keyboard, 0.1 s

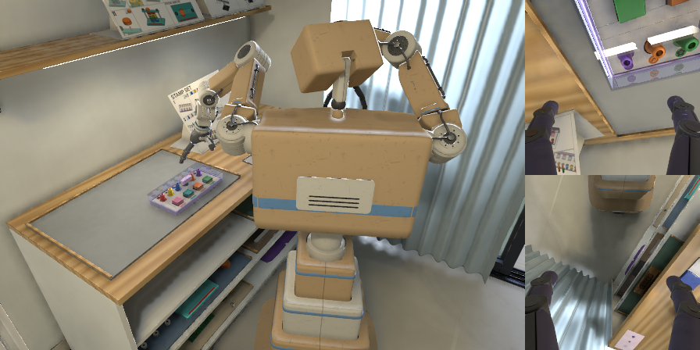R 292 519 1258, 0 100 0, -99 0 13, 126, tips 0 -74 146, 0 74 147. L -277 716 1293, -27 92 30, -74 0 -68, 126, tips 0 74 146, 0 -74 147. Base. Camera 1600, -1 54 84, 100 2 0

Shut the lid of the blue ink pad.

R> d1 L> d1 B 7 -11 0.3
